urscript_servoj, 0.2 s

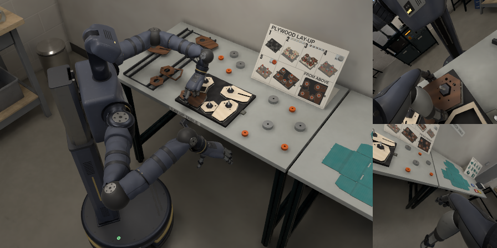R joints 82 107 -67 131 -95 66 -153, 382 -419 155, 0 0 -100, 100 0 0, 96, tips 15 -12 123, 21 106 124, 4 106 125, -13 107 122, -28 104 102. L joints 84 32 -88 86 120 -90 -91, 464 99 37, 2 3 -100, 82 57 3, 83, tips 15 2 124, 23 -95 126, 6 -97 125, -10 -43 56, -22 -42 51. Torso joints 625. Base. Camera 39 -1302 1351, 18 67 -72, 95 -31 -4
servoj([1.4305, 1.8666, -1.1762, 2.2829, -1.6524, 1.1575, -2.6635]) # right
rq_move(0) # right
set_thumb([0.015, -0.012, 0.123]) # right
set_index([0.021, 0.106, 0.124]) # right
set_middle([0.004, 0.106, 0.125]) # right
set_ring([-0.013, 0.107, 0.122]) # right
set_little([-0.028, 0.104, 0.102]) # right
servoj([1.4620, 0.5515, -1.5325, 1.5060, 2.0937, -1.5710, -1.5883]) # left
rq_move(34) # left
set_thumb([0.015, 0.002, 0.124]) # left
set_index([0.023, -0.095, 0.126]) # left
set_middle([0.006, -0.097, 0.125]) # left
set_ring([-0.010, -0.043, 0.056]) # left
set_little([-0.022, -0.042, 0.051]) # left
set_torso([0.625])
set_base([0.000, 0.000, 0.0000])

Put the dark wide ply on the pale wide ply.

servoj([1.4305, 1.8680, -1.1764, 2.2836, -1.6519, 1.1568, -2.6641]) # right
servoj([1.4813, 0.5569, -1.5156, 1.5133, 2.1086, -1.5889, -1.5646]) # left
rq_move(20) # left
set_thumb([0.015, 0.005, 0.124]) # left
set_index([0.023, -0.097, 0.126]) # left
set_middle([0.006, -0.101, 0.125]) # left
set_ring([-0.010, -0.044, 0.056]) # left
set_base([0.000, 0.000, -0.0001])
